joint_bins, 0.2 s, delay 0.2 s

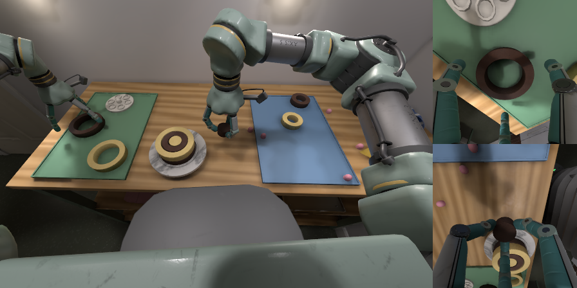R joints 94 21 -81 111 -125 123 84, 419 -43 145, -1 -1 -100, -82 58 0, 35, tips 0 -25 146, 22 12 146, -22 13 146. L joints 98 50 -109 52 -109 100 -136, 577 509 66, 0 0 -100, -26 -97 0, 142, tips 0 82 147, 71 -41 147, -71 -41 147. Torso joints 303. Base. Camera 100 -2 508, 58 -3 -81, -5 -100 0

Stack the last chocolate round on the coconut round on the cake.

130 103 126 104 127 126 130 34 128 128 128 128 128 128 128 128 128 128 128 128 128 128 128 128 255 128 128 128 128 128 128 128 128 128 128 128 128 128
